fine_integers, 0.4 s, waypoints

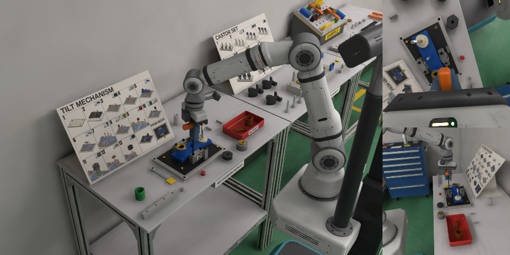R 485 228 141, 0 0 -100, -93 38 0, 17. Camera -320 1263 1081, 51 -64 -57, -78 -62 0
48536,22820,14087,-17476,26048,-2,1723

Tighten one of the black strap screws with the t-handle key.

48919,22853,14136,-27625,14842,-30,33
